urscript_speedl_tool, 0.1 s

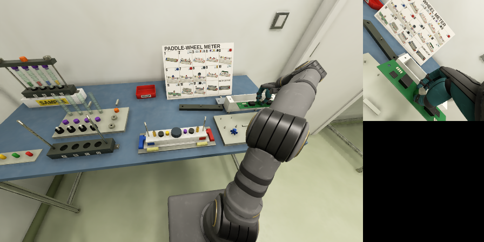R 369 396 496, 0 100 0, -13 0 99, 13, tips 13 24 104, 20 48 106, 4 52 105. Base. Head -7 47. Camera 530, 0 73 68, 100 0 0

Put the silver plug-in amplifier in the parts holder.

speedl(in_tool([-0.084, 0.024, 0.161, 0.00, 0.00, 0.00]), a=5)
rq_move(254)
set_thumb([0.000, 0.000, 0.000])
set_index([0.000, 0.000, 0.000])
set_middle([0.000, 0.000, 0.000])
set_base([0.000, 0.000, 0.00])
set_head([0.00, 0.00])
